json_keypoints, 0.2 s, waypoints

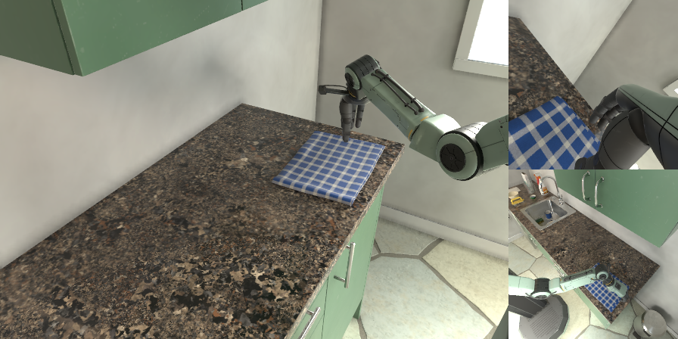R 502 592 57, -2 0 -100, 94 35 -2, 64, tips 19 14 149, 27 97 150, 5 97 150, -16 99 145. Camera -571 223 681, 68 46 -57, 54 -84 -3
{"arm": {"points": [503.5, 591.9, 176.6, 462.4, 576.8, 57.2, 540.8, 606.4, 55.9], "thumb": [19.5, 14.5, 148.6], "index": [27.1, 97.4, 150.1], "middle": [5.4, 97.4, 149.8], "ring": [-16.1, 98.8, 145.4]}}

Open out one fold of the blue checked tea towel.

{"arm": {"points": [511.7, 592.5, 173.4, 470.0, 583.1, 53.7, 551.7, 601.6, 53.1], "thumb": [19.5, 14.0, 148.6], "index": [27.1, 97.0, 150.1], "middle": [4.6, 97.5, 149.8], "ring": [-16.1, 98.6, 145.4]}}
